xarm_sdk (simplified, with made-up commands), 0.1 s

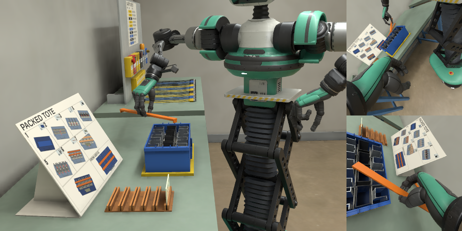R 355 -343 154, 1 1 -100, 99 -13 1, 15, tips 15 33 124, 24 63 125, 7 63 125, -10 43 56, -22 42 51. L 333 278 169, -3 -3 -100, -9 100 -3, 23, tips 15 -28 124, 24 -66 125, 6 -66 125, -10 -40 66, -21 -39 59. Base. Camera 1476 549 507, -80 -54 -25, -55 83 -4
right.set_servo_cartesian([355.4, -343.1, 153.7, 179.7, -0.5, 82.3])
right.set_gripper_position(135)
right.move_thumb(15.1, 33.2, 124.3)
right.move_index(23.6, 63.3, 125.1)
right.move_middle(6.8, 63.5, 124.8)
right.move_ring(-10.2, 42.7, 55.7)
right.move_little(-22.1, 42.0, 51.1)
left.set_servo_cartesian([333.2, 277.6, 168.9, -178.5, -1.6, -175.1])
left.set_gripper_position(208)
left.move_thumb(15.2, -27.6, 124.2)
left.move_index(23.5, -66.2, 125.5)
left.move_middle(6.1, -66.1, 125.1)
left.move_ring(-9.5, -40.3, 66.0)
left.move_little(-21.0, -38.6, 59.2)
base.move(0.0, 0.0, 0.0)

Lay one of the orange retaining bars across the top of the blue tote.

right.set_servo_cartesian([379.2, -287.9, 154.4, 179.1, -0.9, 67.3])
right.set_gripper_position(4)
right.move_thumb(16.8, 48.1, 119.3)
right.move_index(23.0, 56.6, 122.6)
right.move_middle(6.1, 57.0, 122.2)
right.move_ring(-10.5, 42.1, 56.2)
right.move_little(-21.7, 42.0, 51.2)
left.set_servo_cartesian([333.8, 277.9, 169.5, -178.5, -1.6, -175.1])
left.move_thumb(15.3, -27.4, 124.2)
left.move_middle(6.0, -66.1, 125.1)
left.move_ring(-9.6, -40.5, 65.3)
left.move_little(-21.1, -38.7, 59.0)
